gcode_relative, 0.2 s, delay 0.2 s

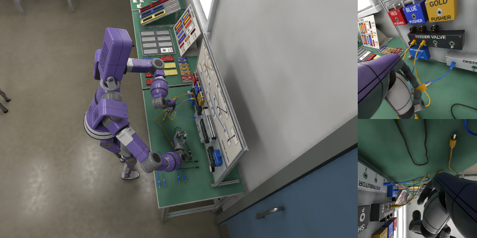R 457 -150 147, 52 76 39, -32 60 -73, 6, tips 18 32 106, 18 62 107, 6 44 74, -10 41 66. L 395 -1 179, 16 -13 -98, -62 -78 0, 1, tips 18 -34 107, 19 -56 108, 6 -45 62, -10 -43 56. Base. Camera 153 -886 1576, 17 50 -85, 98 -19 8

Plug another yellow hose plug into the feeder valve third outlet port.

T1 G91 G1 X0.0 Y0.0 Z0.0 A0.0 B0.0 C0.0 S6.6
T2 G91 G1 X25.1 Y10.5 Z-6.2 A-0.1 B0.1 C7.6 S0.0
